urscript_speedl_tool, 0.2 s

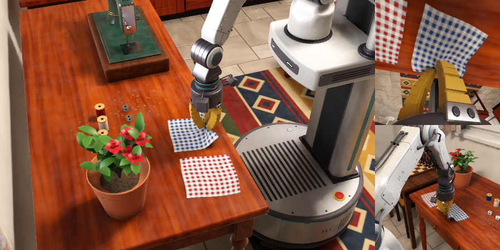R 38 840 931, 0 100 0, -73 0 69, 7. Camera 1631, -1 67 74, 100 2 0

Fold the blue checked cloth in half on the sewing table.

speedl(in_tool([0.003, 0.000, 0.003, 0.00, 0.00, 0.00]), a=5)
rq_move(240)
